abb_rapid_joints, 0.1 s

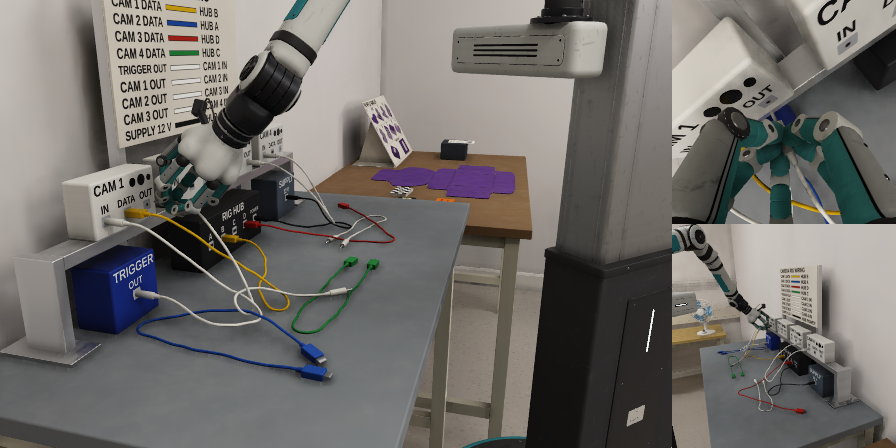R joints -90 65 78 -85 30 -59, 182 736 175, 49 49 -72, -52 -50 -69, 11, tips 0 -12 142, 9 -3 141, 10 9 143, -11 9 143, -9 -4 141. Torso joints 930. Base. Camera -718 922 401, 85 -45 -29, -47 -88 0
MoveAbsJ [-90.1,65.3,77.9,-85.5,29.7,-58.6], vmax, fine, tool0;
g_MoveTo 10.5;
Set_thumb [0.0,-12.1,142.3];
Set_index [8.7,-3.3,141.0];
Set_middle [10.2,8.9,143.2];
Set_ring [-11.2,8.7,143.1];
Set_little [-8.9,-3.5,140.7];
Set_torso [930.0];
Set_base [0.0,0.0,0.0];

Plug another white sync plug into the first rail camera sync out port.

MoveAbsJ [-90.1,65.3,77.9,-85.4,29.7,-58.7], vmax, fine, tool0;
g_MoveTo 0.3;
Set_thumb [0.0,-7.3,139.7];
Set_index [0.9,0.2,136.0];
Set_middle [0.1,0.3,135.7];
Set_ring [-0.3,0.1,135.7];
Set_little [-2.0,-0.6,135.7];
